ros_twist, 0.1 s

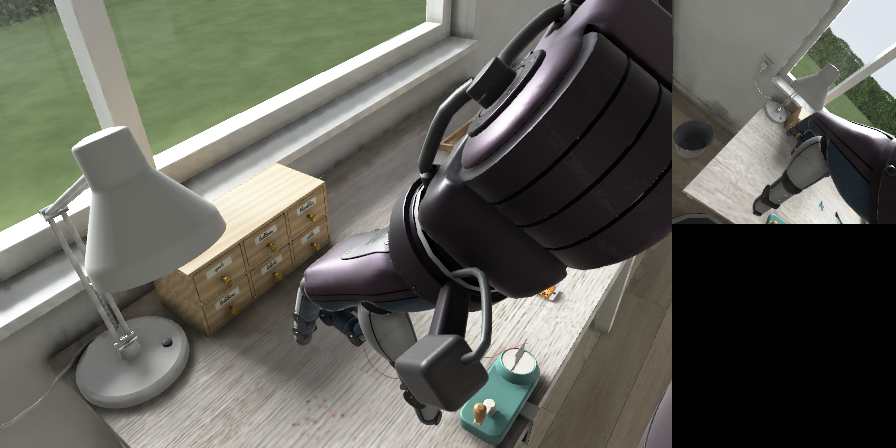R 281 180 370, 0 0 -100, 100 0 0, 61, tips 13 -11 103, 13 89 104, 5 37 67, -9 33 60, -18 32 55. Camera 140 342 641, 55 -59 -59, -77 -64 -8

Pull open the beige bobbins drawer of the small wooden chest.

twist: {linear: {x: 0.000, y: 0.000, z: 0.000}, angular: {x: 0.00, y: 0.00, z: 0.00}}
gripper: {position: 0.059}
thumb: {thumb_x: 0.000, thumb_y: 0.000, thumb_z: 0.000}
index: {index_x: -0.006, index_y: -0.013, index_z: -0.003}
middle: {middle_x: 0.000, middle_y: 0.000, middle_z: 0.000}
ring: {ring_x: 0.000, ring_y: 0.001, ring_z: -0.039}
little: {little_x: 0.001, little_y: 0.015, little_z: -0.025}
